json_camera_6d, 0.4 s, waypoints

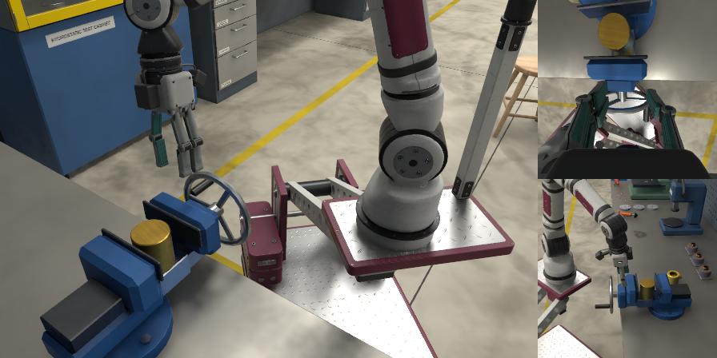R -158 -32 761, 5 92 39, -80 -20 57, 60. Camera 1491, 0 -81 -59
{"arm": {"position": [-0.158, -0.032, 0.761], "rotation": [-0.599, 0.345, -0.723, -0.799, -0.195, 0.569], "gripper": 0.060}}

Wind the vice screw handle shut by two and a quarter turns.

{"arm": {"position": [-0.139, -0.068, 0.839], "rotation": [-0.632, 0.219, -0.743, -0.769, -0.059, 0.636], "gripper": 0.060}}
